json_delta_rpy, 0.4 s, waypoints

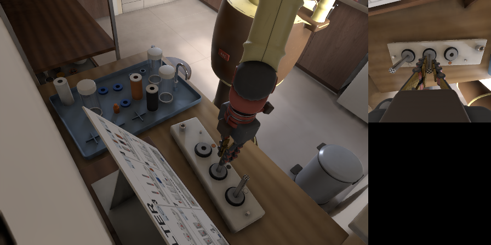R 526 376 140, 0 0 -100, -12 -99 0, 14. Base. Camera 873 583 720, -42 -48 -77, -81 58 8

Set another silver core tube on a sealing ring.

{"arm": {"position": {"x": -0.4, "y": -0.6, "z": -11.4}, "rotation": {"roll": -0.3, "pitch": 0.1, "yaw": 0.0}, "grip": 0.06}, "base": {"forward": 0.2, "left": 0.0, "turn_left": 0.0}}
